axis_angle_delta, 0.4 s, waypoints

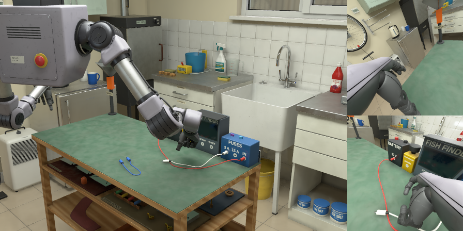R 385 -400 65, -5 42 -91, 98 -17 -13, 14, tips 15 26 108, 23 67 110, 5 43 74, -11 40 66, -27 37 59. L 501 329 188, 11 -13 -99, -83 -56 -2, 96, tips 15 12 123, 26 -105 124, 5 -106 125, -16 -106 122, -40 -102 103. Base. Camera -1112 -762 741, 92 24 -32, 25 -97 0

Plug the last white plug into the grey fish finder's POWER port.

right position: -0.2 3.1 -1.7; rotation: 0.09 -0.14 0.99 19.1; gripper: 1.4; thumb: 0.0 0.0 0.0; index: 0.0 0.0 0.0; middle: 0.0 0.0 0.0; ring: 0.0 0.0 -0.1; little: 0.0 0.1 0.0
left position: 0.0 0.0 0.0
base: 0.0 0.0 0.0
